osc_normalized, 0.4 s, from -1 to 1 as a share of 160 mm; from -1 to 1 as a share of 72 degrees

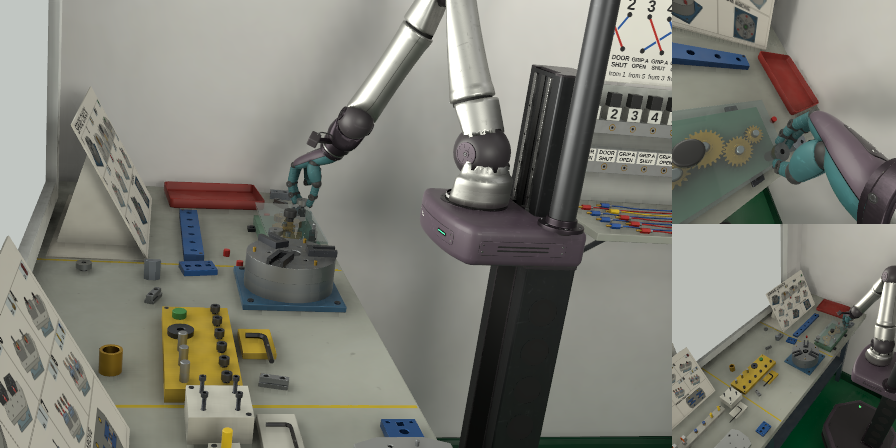R 356 -276 71, 0 0 -100, 58 -81 0, 20, tips 14 28 124, 24 64 125, 6 64 125, -10 43 56, -22 42 50. Base. Camera 806 1627 631, -26 -92 -30, -97 23 11

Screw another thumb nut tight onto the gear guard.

[-0.001, 0.005, 0.003, 0.001, 0.001, -0.423, 0.88, 0.010, 0.004, 0.001, 0.000, 0.000, 0.000, 0.000, 0.000, 0.000, 0.000, 0.000, 0.000, 0.000, 0.000, 0.000, 0.000, 0.000, 0.000]
